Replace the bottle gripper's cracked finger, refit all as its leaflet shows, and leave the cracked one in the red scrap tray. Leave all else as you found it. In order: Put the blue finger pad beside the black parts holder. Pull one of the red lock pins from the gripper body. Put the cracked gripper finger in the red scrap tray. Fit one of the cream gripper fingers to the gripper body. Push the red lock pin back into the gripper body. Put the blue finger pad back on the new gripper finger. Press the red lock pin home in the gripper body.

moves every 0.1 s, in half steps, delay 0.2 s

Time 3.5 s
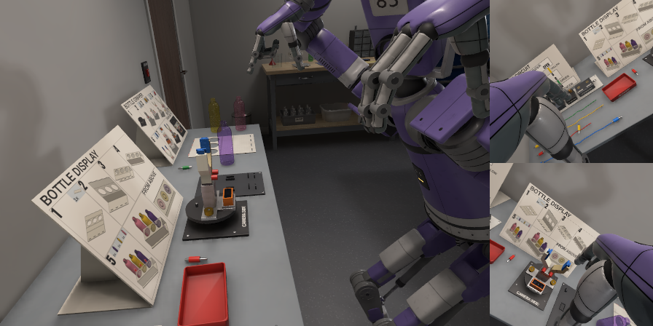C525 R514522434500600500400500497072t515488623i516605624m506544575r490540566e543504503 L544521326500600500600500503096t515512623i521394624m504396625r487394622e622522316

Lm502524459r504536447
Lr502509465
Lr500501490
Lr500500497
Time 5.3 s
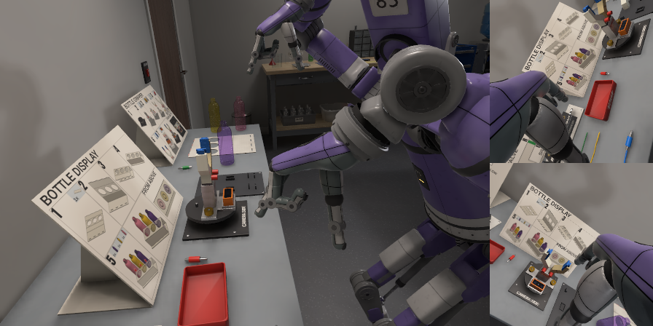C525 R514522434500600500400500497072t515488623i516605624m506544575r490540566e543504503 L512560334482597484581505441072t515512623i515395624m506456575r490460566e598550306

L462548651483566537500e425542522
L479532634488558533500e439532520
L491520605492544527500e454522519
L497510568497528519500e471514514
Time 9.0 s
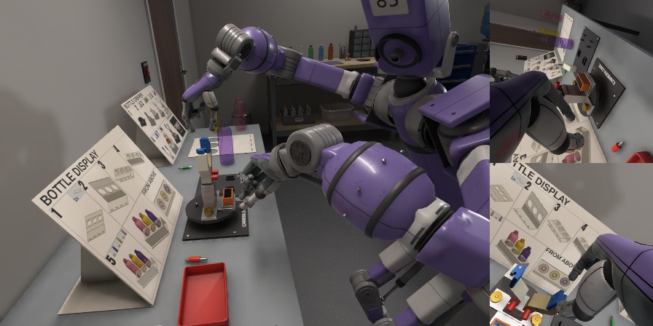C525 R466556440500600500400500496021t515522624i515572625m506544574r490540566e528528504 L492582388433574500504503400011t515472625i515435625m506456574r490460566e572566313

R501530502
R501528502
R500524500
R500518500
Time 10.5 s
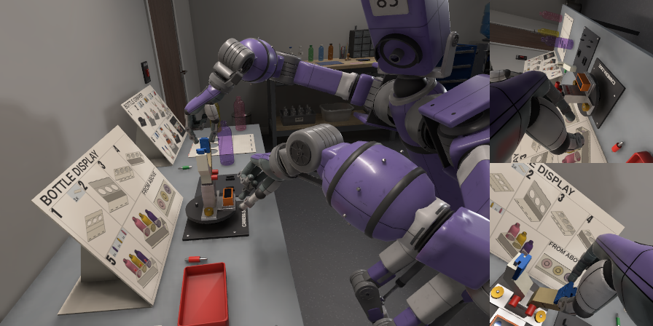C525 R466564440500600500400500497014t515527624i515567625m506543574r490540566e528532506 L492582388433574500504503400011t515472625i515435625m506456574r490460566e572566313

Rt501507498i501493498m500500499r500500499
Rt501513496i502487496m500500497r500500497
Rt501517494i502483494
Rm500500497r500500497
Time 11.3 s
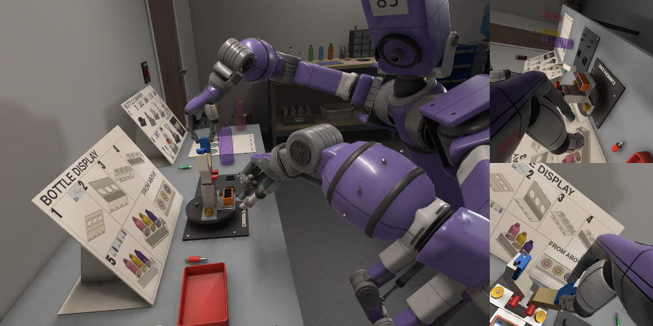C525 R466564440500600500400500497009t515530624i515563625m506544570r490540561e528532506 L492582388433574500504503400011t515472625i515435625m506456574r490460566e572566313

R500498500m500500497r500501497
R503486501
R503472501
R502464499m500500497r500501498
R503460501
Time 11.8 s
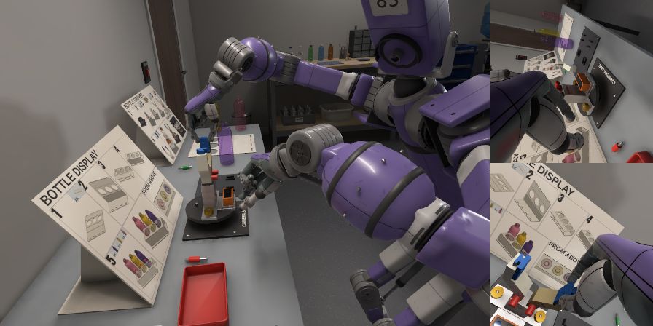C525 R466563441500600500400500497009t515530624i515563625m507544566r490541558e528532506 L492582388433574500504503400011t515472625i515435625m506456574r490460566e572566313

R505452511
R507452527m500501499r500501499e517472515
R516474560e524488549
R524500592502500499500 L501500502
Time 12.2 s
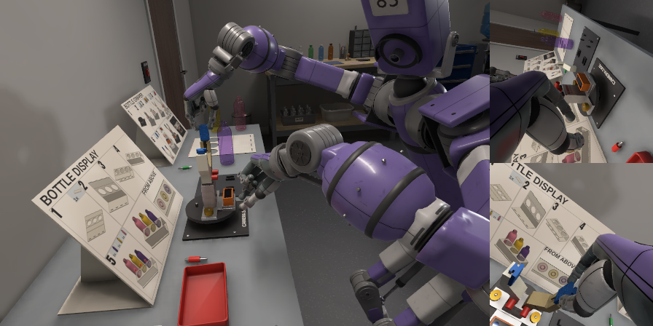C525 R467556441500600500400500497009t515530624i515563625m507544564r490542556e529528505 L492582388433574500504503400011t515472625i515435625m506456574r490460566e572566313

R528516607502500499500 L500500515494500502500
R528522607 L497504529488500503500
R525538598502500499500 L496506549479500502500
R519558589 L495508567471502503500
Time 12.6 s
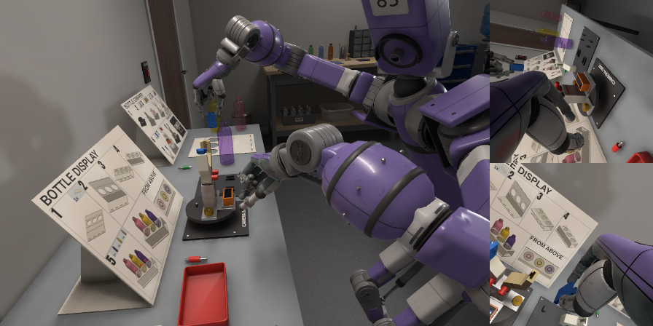C525 R471552456500600501400500497009t515530624i515563625m507545563r490543555e536528519 L492582388433574500504503400011t515472625i515435625m506456574r490460566e570566313

R512576573 L492508577465502505500
R508590557 L492508581464502506500
R503602544 L493508585464502506500
R499606535e524540527 L493510583464502508500
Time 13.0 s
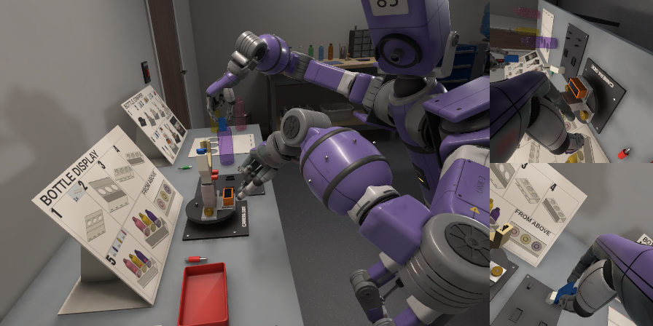C525 R476564478500600502400500497009t515530624i515563625m507545563r490543555e546537536 L491583401431570486502482402012t515472625i515435625m506456574r490460566e554569324

R499608529e521534524 L493510583464504508500
R500604526 L490510582465502505500
R500596522 L481508577474502504500
R500590517 L473508571480502504500
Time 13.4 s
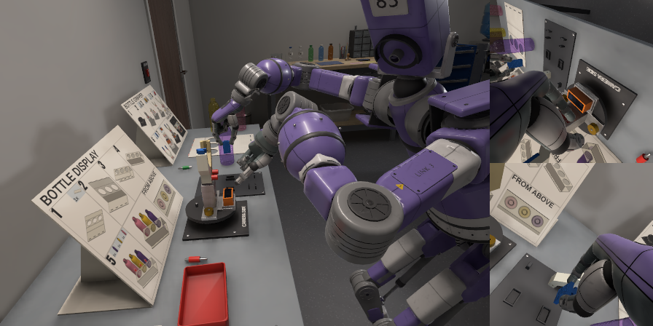C525 R476587487501600502400501497009t515530624i515563625m507545563r490543555e551547542 L489585419426560469502456410012t515472625i515435625m506456574r490460566e535566345

R499564507 L471506551
R501540502500500500500 L475506529498502501500
R502522499 L486502512
hold
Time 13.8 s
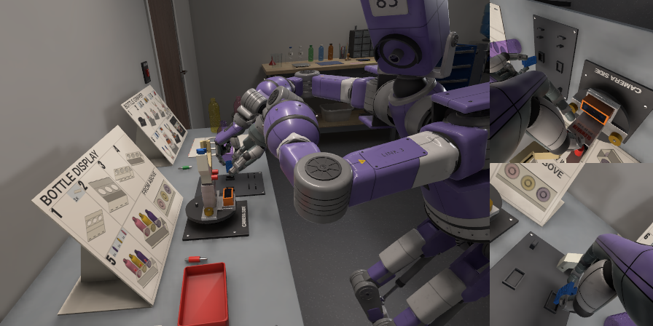C525 R476605490501600502400501497009t515530624i515563625m507545563r490543555e554554545 L484587434425553460503443418012t515472625i515435625m506456574r490460566e526563364

L500500500500500500500
hold
L498500501
R500504500503500503500 L487498501
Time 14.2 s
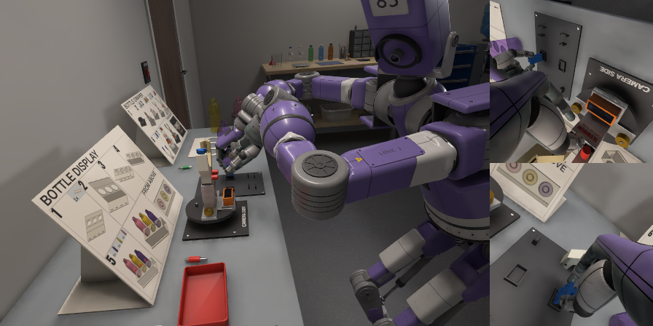C525 R477608490501600502400501497009t515530624i515563625m507545563r490543555e554555545 L482587435425553461502443418012t515472625i515435625m506456574r490460566e526563365

R500508500504502505500 L477498501
R500510500503502503500 L472500501
R500512500503502501500 L472500501
R500512500 L477500501
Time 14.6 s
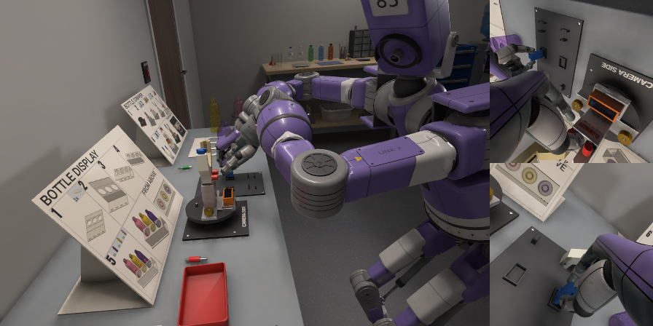C525 R477609490499600504400499497009t515530624i515563625m507545563r490543555e554555544 L479587435425553461502443418012t515472625i515435625m506456574r490460566e526563366

R500510500 L483498500
L491498499
hold
L500502500
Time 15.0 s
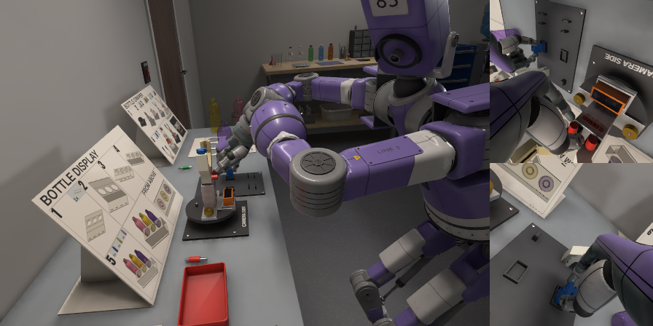C525 R476611490498600505400498498009t515530624i515563625m507545563r490543555e553556544 L474587435425553461502443418012t515472625i515435625m506456574r490460566e525562367

hold
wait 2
Rt500509498i501491498 Lt500494500i501505500
Rt500499500i500499500
Ri500501500 Lt500494500
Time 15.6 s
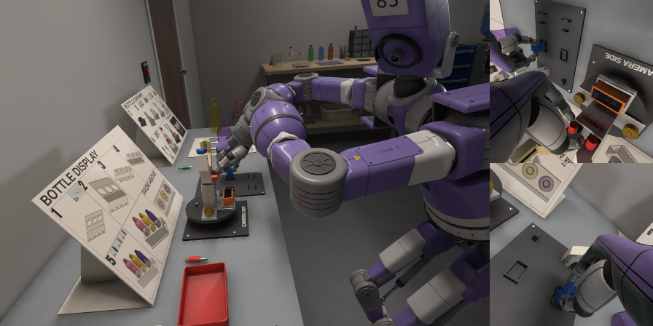C525 R476611490498600505400498498009t515530624i515563625m507545563r490543555e553556544 L474587435425553461502443418012t515472625i515435625m506456574r490460566e525562367

Rt500498500i500501500 Lt500495500i500505500
Rt500498500i500502500 Lt500495500i500505500
Rt500498500i500503500 Lt500499500i500501500
Rt500494500i500506500m500499504r500499504 Lt501494498i501505498m500500499r500500499
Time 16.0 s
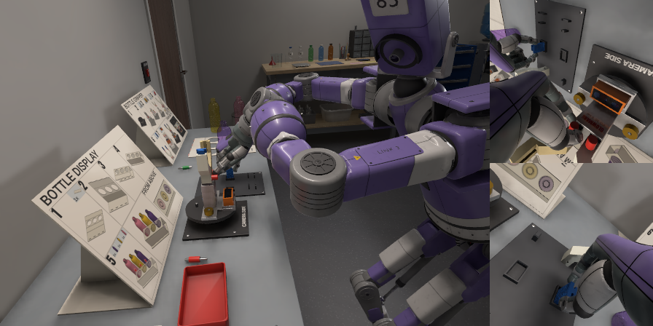C525 R476611490498600505400498498012t515528624i515565625m507545563r490543555e553556544 L474587435425553461502443418003t515466625i516439626m506457574r490460566e525562367

Rm500498507r500499505 Lt501489496i502510496m500500497r500500497
Ri500504500m500498508r500499505 Lt501486495i502513495
Rm500500506r500499506 Lt501488496m500500497r500500497
Rm500501504r500499505 Lt501487496i502513496m500500497r500500497
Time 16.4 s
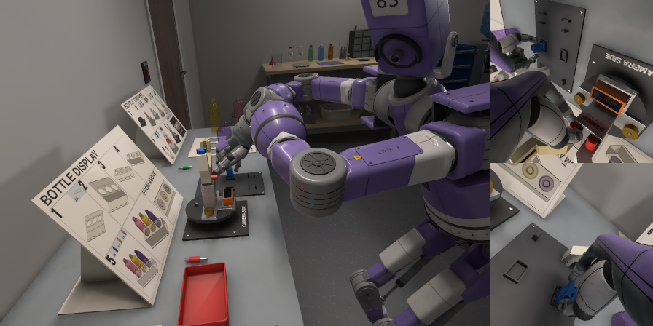C525 R476612490498600505400498498019t514523624i515570625m507544566r490542558e553556544 L474587435425553461502443418001t515465625i516441625m506456573r490460565e525562367

Rm500500502r500499504 Lm500500497
Rm500500502r500499502 Lt501489497i502510497m500500497r500500497
Lt501493498i501507498m500500497r500499497
Rr500500501 Lt500494498i500505498m500500497
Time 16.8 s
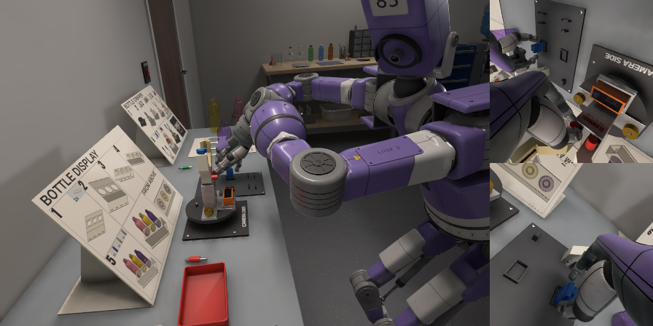C525 R476611490498600505400498498021t514522624i515572625m507543573r490541565e553556544 L474587435425553461502443418001t515464624i516441625m507456570r490460561e525562367

Lm500500497
Lr500499499
L504500500t501494498r500499500
L512500502e500492496
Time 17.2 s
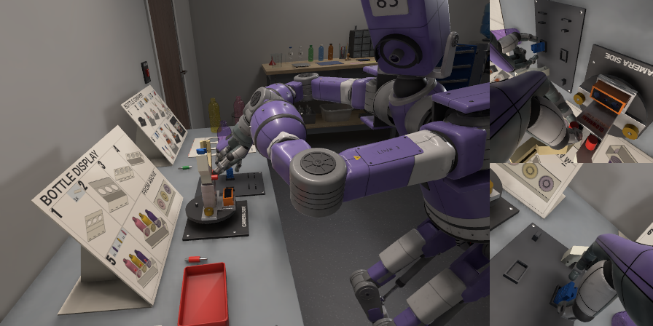C525 R476611490498600505400498498021t514521624i515572625m507543574r490540566e553556544 L474587435425553461502443418001t515465624i516441625m507456566r490459559e525562367

L518500501
L522500500
R500492500 L526500500
R499478498 L529500501
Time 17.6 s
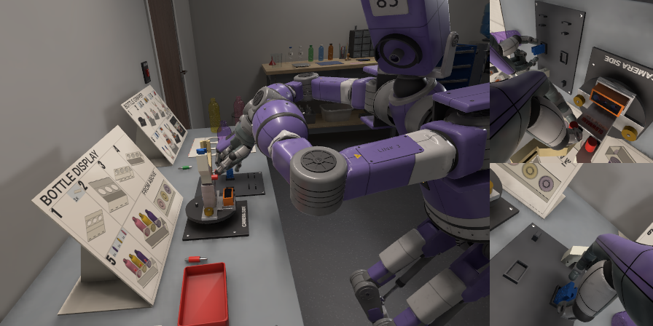C525 R476611490498600505400498498021t514521624i515572625m507543574r490540566e553556544 L476587436425553461502443418001t515465624i516441625m507456565r490458558e525561366

R499460498 L538498493
R499442498 L554494480
R500430496 L548488454i501507498m500500501
R496422491 L525482423t500492498i501508498
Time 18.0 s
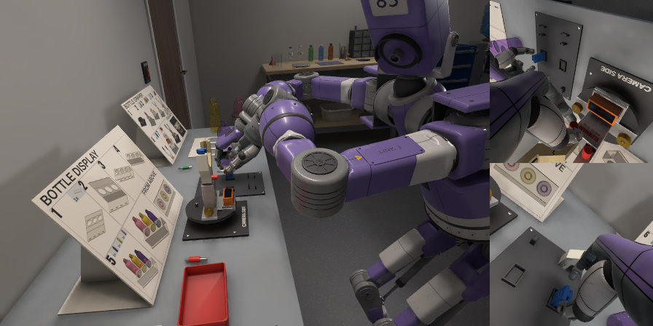C525 R476607490498600505400498498021t514521624i515572625m507543574r490540566e553554544 L483587435424553461502443418001t515465624i516441625m507456565r490458558e526562365

R493414488497500499500e490464491 L510476401t501491497i502509497m500499499r500499499
R493410483497498497500 L502474393t501489497i502511497m500499498r500499498
R492408481497498499500 L502472393t501488497i502512496
R493414477497500499500 L504474397t501488496m500500498
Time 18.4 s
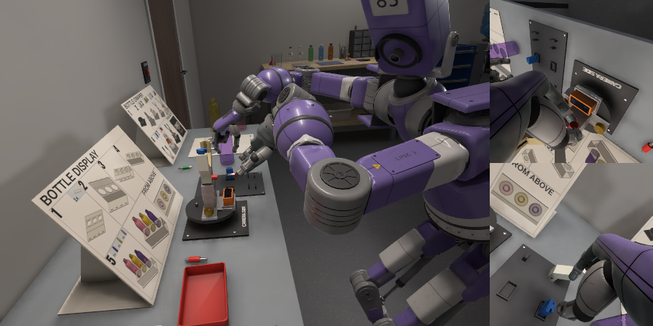C525 R476590489498600504400498498021t514521624i515572625m507543574r490540566e552549543 L490583420424553461502443418001t515465624i516441625m507456566r490458558e531561351

R490416470497500499500 L502474398t501492497i501508497r500500499
R489426457497500499500 L502476398t501495498i501506498m499500500
R486436443497500499500e467460457 L501474396m500500502r500501501
R486450432 L503474395t501494499r500501502
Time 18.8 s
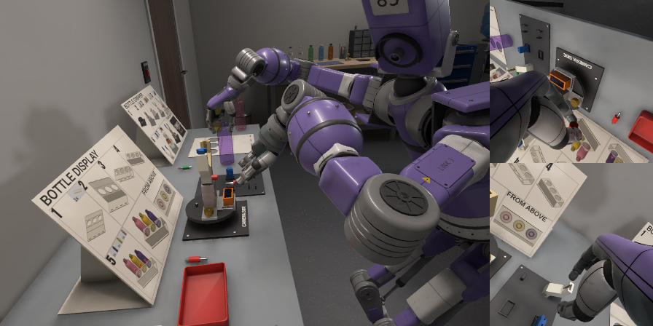C525 R474571483499600502400499497021t514521624i515572625m507543574r490540566e548541538 L490577398424553461502443418001t515464624i516441625m507455563r490457556e544560332

R486464424 L502474393e584480440
R487478419 L502474398e581480450
R486488417 L504474397
R486496417 L504474397
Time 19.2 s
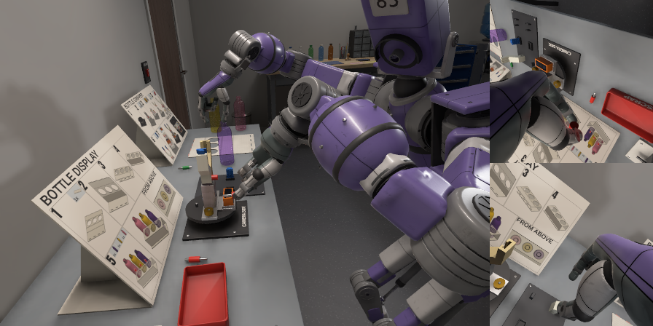C525 R471560469500600500400500497021t514521624i515572625m507543574r490540566e539533527 L491571375424553461502443418002t515465624i516441625m507455565r490458558e561557317

R487502419 L503474395
R488508427 L502476398
R490520444 L501474396
R495532465 L503474395
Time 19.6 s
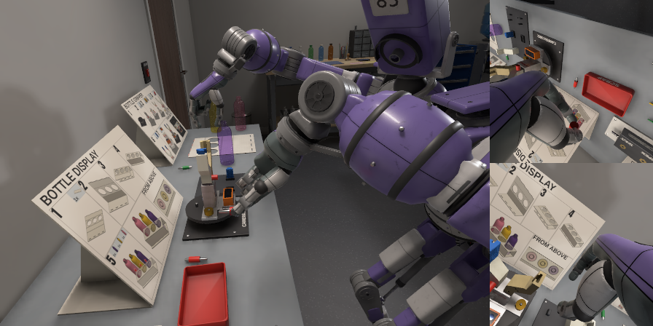C525 R468558451500600501400500497021t514521624i515572625m507543574r490540566e532530514 L492566352425553461502443418002t515465625i516441625m507455565r490458558e576554310

R498538484 L503474402
R500540494 L503478412
R499538498 L501482428
R498532501 L502488445498498501500
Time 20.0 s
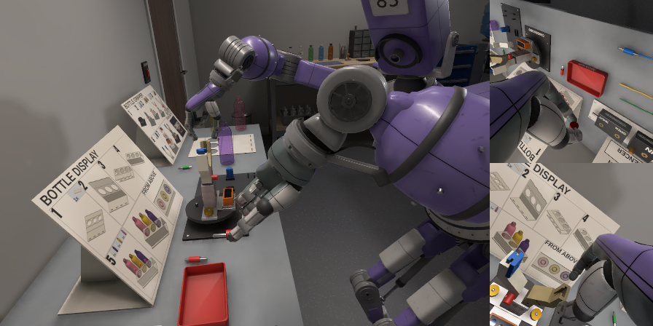C525 R466564443500600501400500498021t514521624i515572625m507543574r490540566e528532507 L492560330425553461502443418002t515465625i516441625m507455565r490458558e586553307

R501522502 L502492467
R501510502 L501496487m500501501r500500501
hold
hold
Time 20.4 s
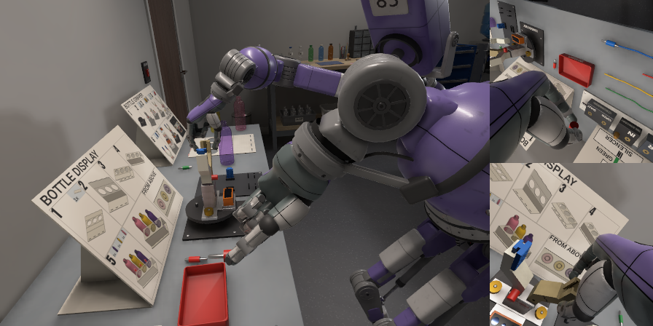C525 R466570442500600501400500497021t514521624i515572625m507543574r490540566e528535508 L492557318425553461502443418002t515465625i516441625m507455565r490458558e588552307

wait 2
Rt501502500i500497500
Rt501505500i500495500
Ri500495500
Rt500504500i500495500
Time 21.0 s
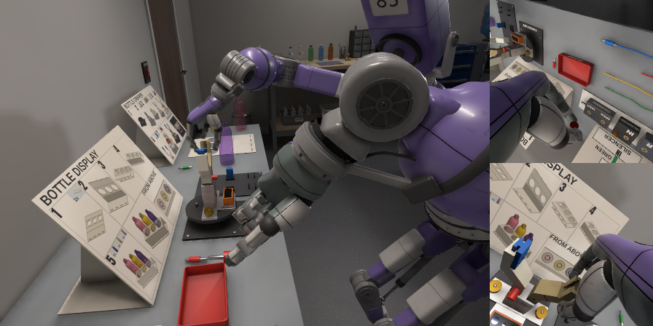C525 R466571442500600500400500497021t514521624i515572625m507543574r490540566e528535508 L492557317425552460503442418001t515465625i516441625m507456566r490458559e588552307

Rt500503500i500495500
Rt500503500i500495500
Rt500501500i500499500
Rt500505499i501493498r500500499
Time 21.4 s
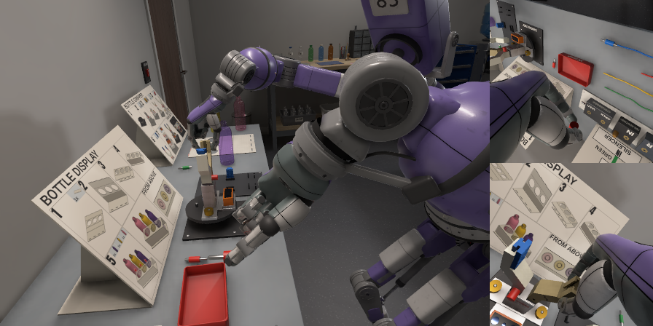C525 R466571442500600500400500497014t515526624i515567626m507543574r490540566e528535508 L492557317425552460503442418001t515465625i516441625m507456566r490458559e588552307

Rt501512497i502487496m500500497r500500497
Rt501517495i503483494
Rm500500497r500500497
Rt501517495i502484495m500500497r500500497
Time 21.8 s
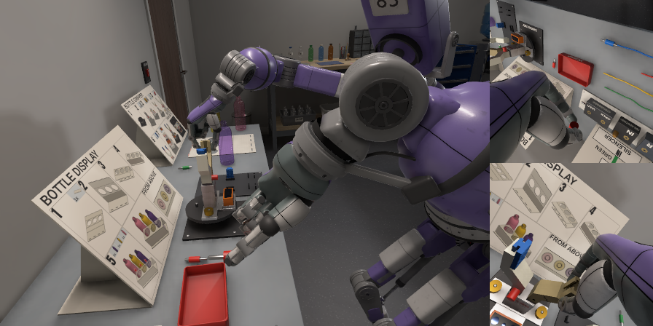C525 R466571442500600500400500497011t515527624i515564625m507543573r490540565e528535508 L492557317425552460503442418001t515465625i516441625m507456566r490458559e588552307

Rm500500497
Rm500500497r500500497
Rm500500497r500501497
R500498500
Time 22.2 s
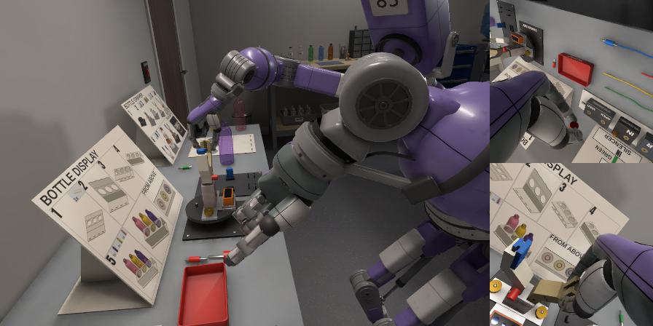C525 R466571442500600500400500497010t515528624i515564625m507543569r490541561e528535508 L492557317425552460503442418001t515465625i516441625m507456566r490458559e588552307

R500486500m500500497r500501497
R500474500
R500464500
R504460498m500501498r500501499
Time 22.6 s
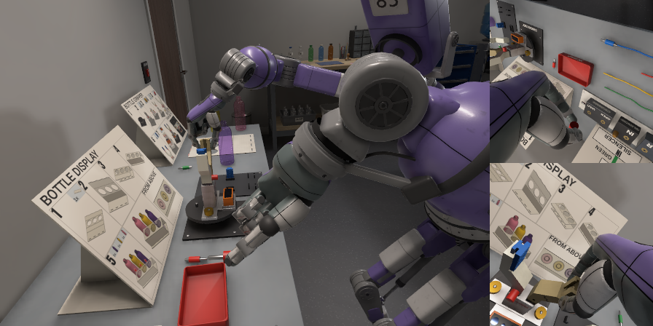C525 R466569442500600500400500498010t515528624i515564625m507543565r490542557e528535508 L492557317425552460503442418001t515465625i516441625m507456566r490458559e588552307

R531466496
R562476492 Lt502493498i500505499
R585490481496500500500
R591506463493498499500e508488510
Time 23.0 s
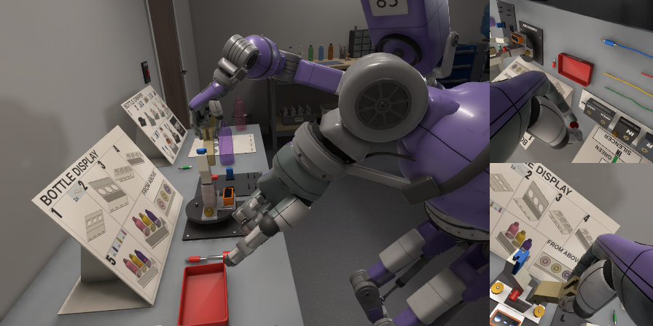C525 R471562442500600500400500497011t515528624i515564625m507544563r490543556e529531508 L492557317425552460503442418001t515465625i516441625m507456566r490458559e588552307

R567514432488498498500
R535514406481498497500
R517516392479496496500
R508516393478498498500
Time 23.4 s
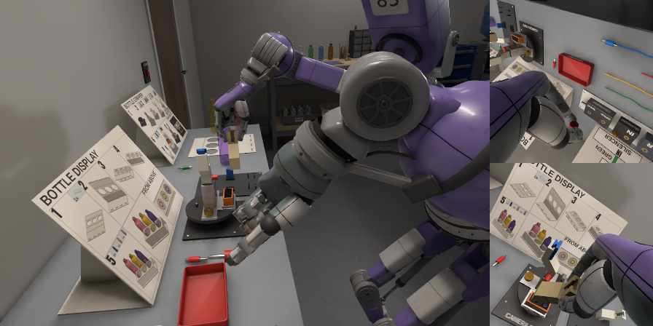C525 R487563431500600493400499496011t515528624i515564625m507544563r490543556e530529509 L493557318425552460503442418001t516464624i515440626m507456566r490458559e588552307

R503520395476498499500 Lt500495499i501507498
R497526396476498499500
R487538399476496499500
R476546404476496499500
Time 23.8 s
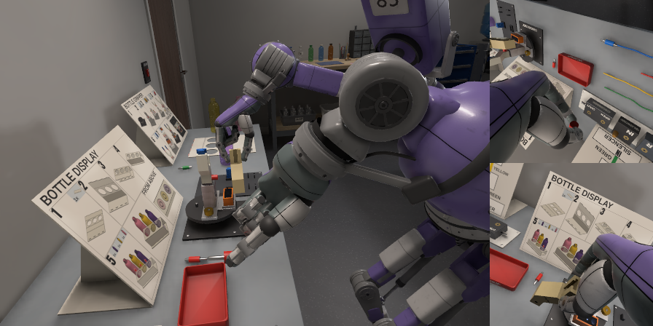C525 R488566407502597477400501495011t515528624i515564625m507544563r490543556e525532495 L493557317425552460503442418001t516465625i516440626m507456566r490458559e588552307

R467556412476498499500
R461564419478498498500
R456570423478498500500
R453572426478498500500
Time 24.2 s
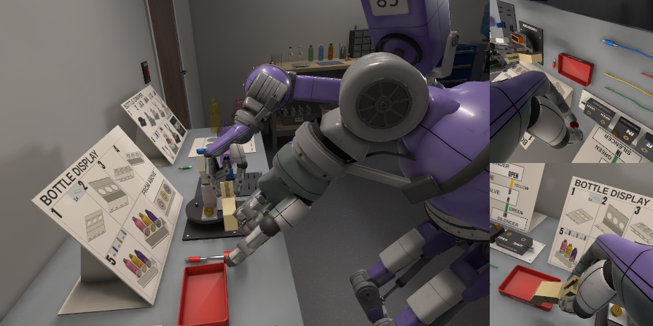C525 R483577386504592461400501492011t515528624i515564625m507544563r490543556e521541482 L492557317425552460503442418001t516465625i516441626m507456566r490458559e588552307

R456568434478498500500
R461560440481498501500 Lt499494498
R469546454486500502500
R478530472490500502500
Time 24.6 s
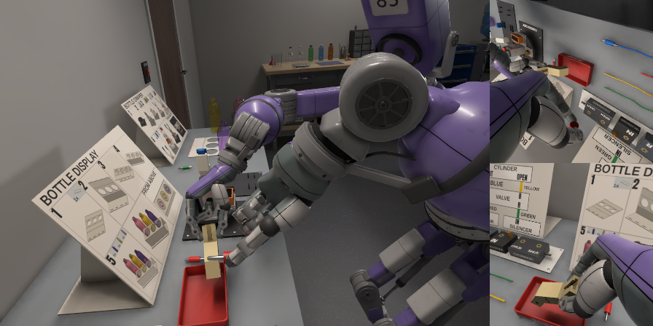C525 R473591370506585448401501490011t515528624i515564625m507544563r490543556e521554470 L492557317425553460503442418001t516465625i516441626m507456566r490458559e588552307

R488514487
hold
hold
hold
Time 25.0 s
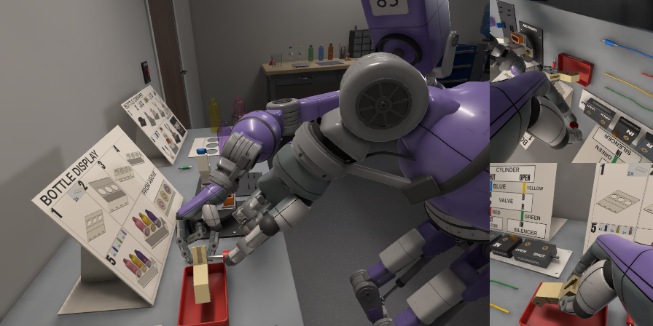C525 R470597364506582443401500490011t515528624i515564625m507544563r490543556e522560463 L492557317425552460503442418001t515465624i516441626m507456566r490458559e588552307

R500514500
R500528500
R501540502
R501544502
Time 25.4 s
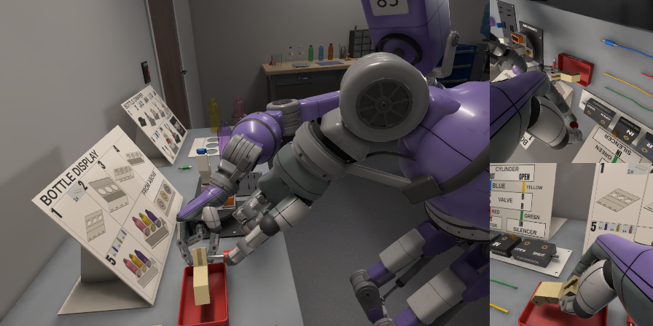C525 R470599364506582443401500490011t515528624i515564625m507544563r490543556e522561463 L492557317425552460503442418001t515465624i516441626m507456566r490458559e588552307

R500544504
R499542509
R498538516
R499536518
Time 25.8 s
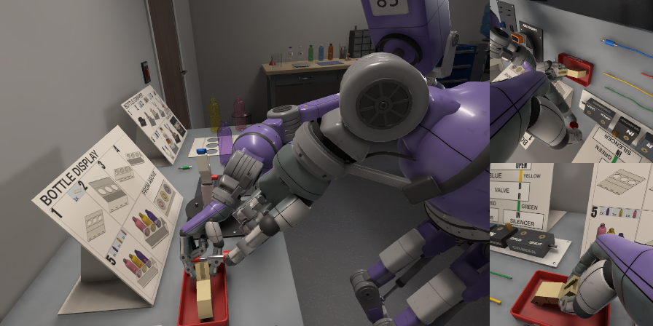C525 R470608365506582443401500490011t515528624i515564625m507544563r490543556e523565464 L492557317425552460503442418001t515465624i516441626m507456566r490458559e588552307

R498530516
R500526511
R500514506
hold
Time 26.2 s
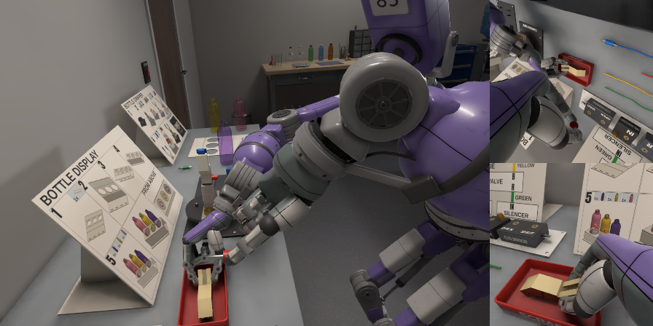C525 R469615368506582443401500490011t515528624i515564625m507544563r490543556e523570466 L492557317425552460503442418001t515465624i516441626m507456566r490458559e588552307

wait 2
Rt501508498i501491498
Rt499500500i500499500
Rt500499500i500501500
Rt500498500i500501500
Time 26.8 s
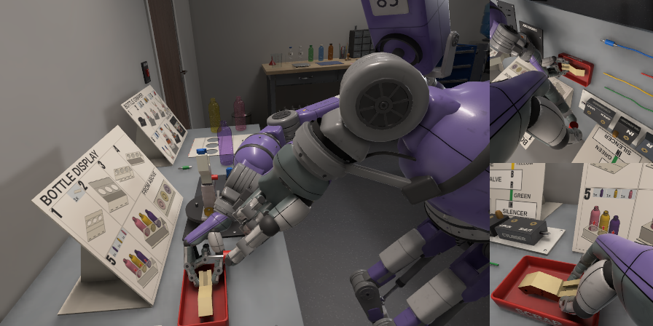C525 R469616369506582443401500490011t515528624i515564625m507544563r490543556e523571467 L492557317425552460503442418001t515465624i516441626m507456566r490458559e588552307

Rt500498500i500502500
Rt500498500i500503500
Rt500497500
Rt500499500i500503500m500499504r500499504
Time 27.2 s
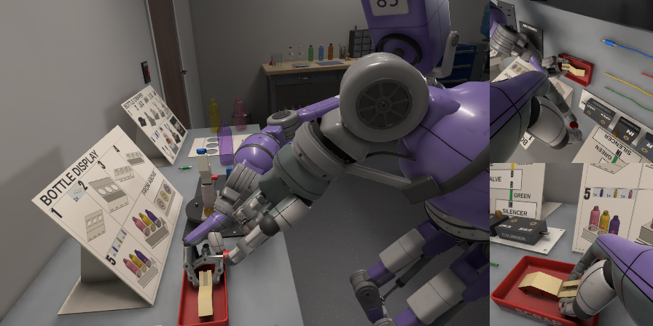C525 R469616369506582443401500490015t515526624i515566626m507544563r490543556e523571467 L492557317425552460503442418001t515465624i516441626m507456566r490458559e588552307

Rt500499500m500500506r500499505
Rm499500507r500499505
R500492500m499500506r500499505
R500476500m499500505r500499505
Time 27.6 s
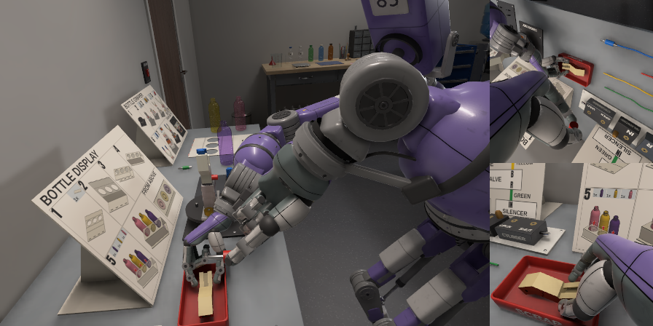C525 R469616369506582443401500490018t515524624i515570626m507544566r490542559e523571467 L492557317425552460503442418001t515465624i516441626m507456566r490458559e588552307

R501452502502500499500m500499503r500499504
R507428506504502500500m500500502
R524418516511502500500
R542418530520502501500
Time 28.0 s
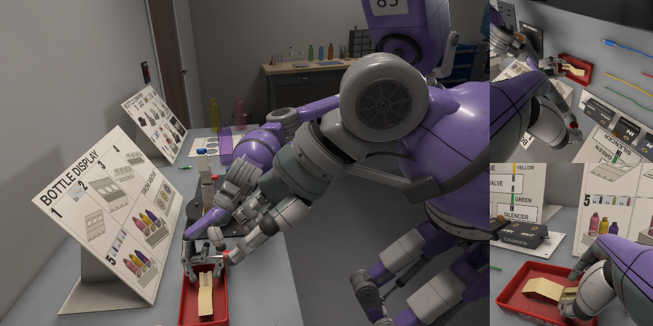C525 R469611369506582443401500490018t514524624i515570626m506543573r490540565e522568468 L492557317425552460503442418001t515465624i516441626m507456566r490458559e588552307

R558426541529504501500
R566430546536504503500m500500501
R567434555538504502500
R565440564535504501500
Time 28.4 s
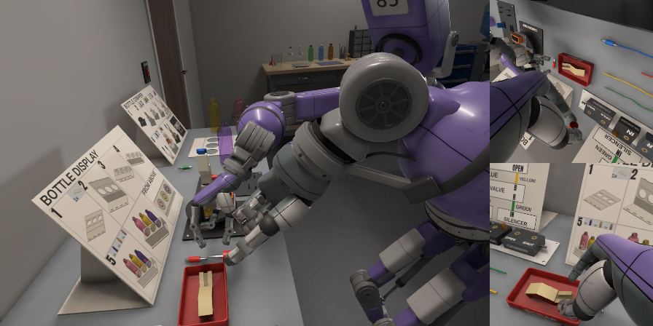C525 R478594375504589454400500493018t514524624i515570626m506543574r490540566e521554472 L492557317425552460503442418001t515465624i516441626m507456566r490458559e588552307

R554450575532504500500
R542460587528504499500
R528472596522502500500
R516482608517500500500
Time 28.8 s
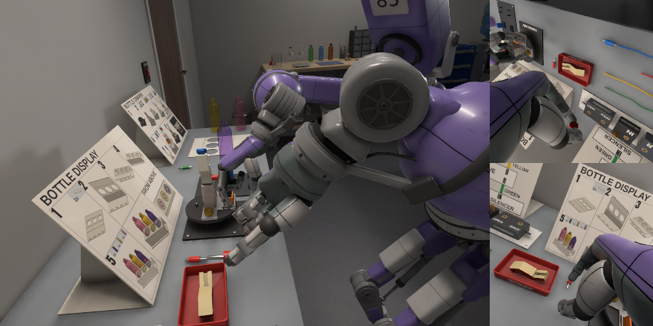C525 R490582387500597475400499496018t514524624i515570626m506543574r490540566e522539477 L492557317425552460503442418001t515465624i516441626m507456566r490458559e588552307

R503494609512500497500
R499500608510500498500e520492591
R497502609508500499500
R497500609508500499500
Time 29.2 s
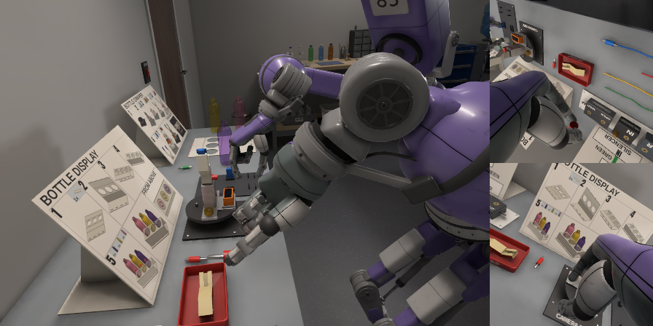C525 R495577412500599490400499497018t514524624i515570626m506543574r490540566e524535494 L492557317425552461503442418001t515465624i516441626m507456566r490458559e588552307

R493500611508500499500
R489502612506500500500
R483506606506500500500
R472510602
